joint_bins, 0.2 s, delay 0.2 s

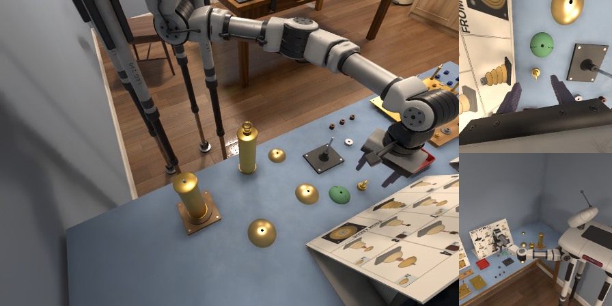R joints -43 85 82 58 99 94 71, 883 161 81, 0 0 -100, -100 -8 0, 60. Torso joints 682. Base. Camera 918 -294 618, -50 32 -81, 61 79 -7

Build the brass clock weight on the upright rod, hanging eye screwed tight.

127 122 131 128 131 122 128 113 128 128 128 128
